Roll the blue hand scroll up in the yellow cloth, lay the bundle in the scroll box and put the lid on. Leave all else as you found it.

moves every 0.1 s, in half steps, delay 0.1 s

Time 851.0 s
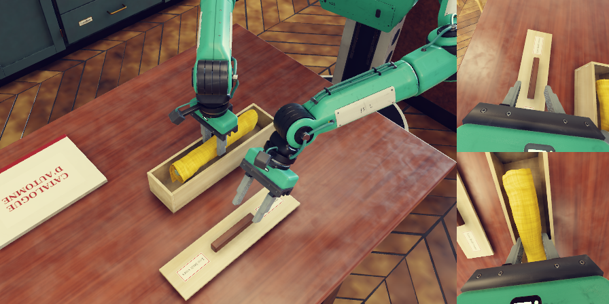C550 R498716431500600501431500573039e505657524 L516714384458582461431500573050e623651445

R501518503
R501512503
R500506504
R500500504
hold
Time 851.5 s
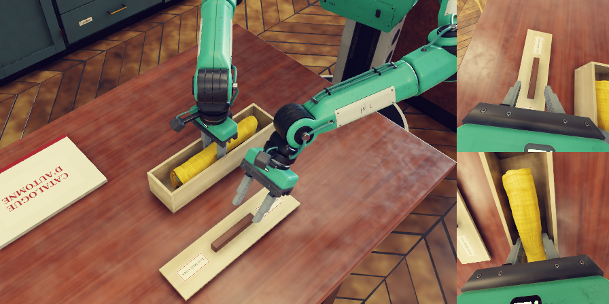C550 R498720431500600501431499573039e505659524 L516714384458582461431500573050e623651445

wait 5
R501498503
R500500504
R500504504
R500506504
R502506505
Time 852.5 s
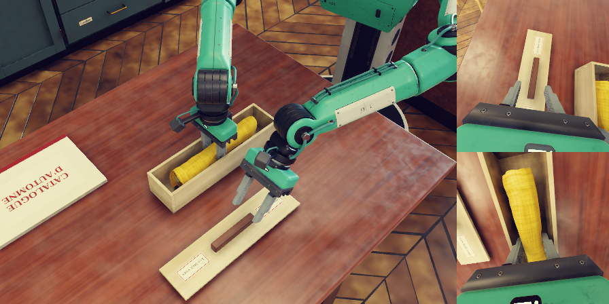C550 R498721431500600501431500573039e505660524 L516714384458582461431500573050e623651445

R500508504
R500508504
R501508503
R501508503
R503508503
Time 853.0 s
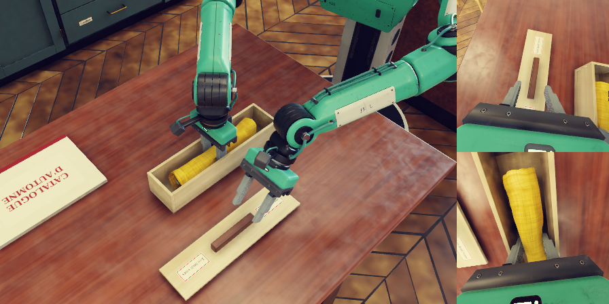C550 R498724431500600501431499573039e506661524 L516714384458582461431500573050e623651445

R500506504
R500506504
R501504503
hold
R501504503
